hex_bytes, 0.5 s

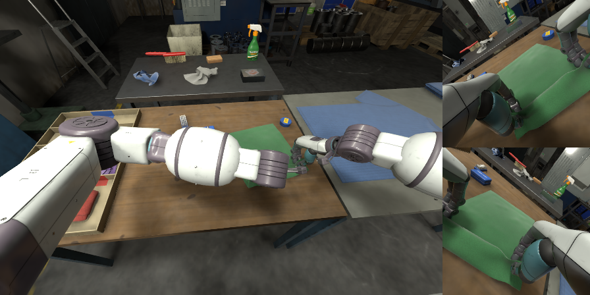R 321 572 395, 1 100 -3, -33 3 94, 0, tips 21 48 152, 29 69 154, 5 68 154. L 120 573 331, 1 100 -3, 20 -3 -98, 2, tips 23 -46 153, 30 -69 154, 6 -68 153. Base. Head -6 50. Camera 1407, 0 77 64, 100 0 0

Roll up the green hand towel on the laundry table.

801795751A4083380BFFF7FF8107F78008008008008008007F78467475B78337FFFFF800800800800800800800800800800800800800800
